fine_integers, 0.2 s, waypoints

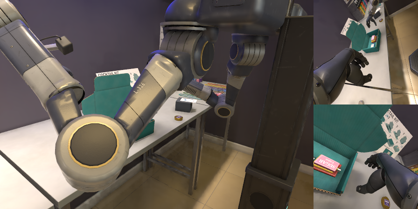R 535 -168 1002, 8 -1 -100, 99 -11 8, 74, tips 15 2 125, 21 92 126, 3 91 125, -12 92 122, -28 92 108. L 349 387 1191, 5 -8 -100, -53 84 -9, 29, tips 15 -25 124, 21 -69 126, 4 -69 125, -12 -70 121, -27 -72 109. Base. Camera -174 609 1368, 62 -72 -31, -75 -66 4
53519,-16822,100170,22892,20586,861,7407,1491,249,12458,2088,9166,12572,347,9147,12534,-1239,9231,12202,-2760,9211,10818,34881,38731,119076,-8581,29936,-1353,2941,1490,-2470,12411,2102,-6929,12569,426,-6892,12521,-1220,-6975,12147,-2735,-7223,10905,0,0,0

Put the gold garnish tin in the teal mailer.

52909,-21093,99430,23154,20280,829,7505,1496,254,12454,2084,9226,12569,351,9168,12535,-1235,9277,12199,-2777,9353,10804,34896,38759,119065,-8581,29934,-1345,2966,1498,-2439,12417,2102,-6942,12572,424,-6903,12521,-1222,-6970,12150,-2747,-7281,10904,13,-10,-2
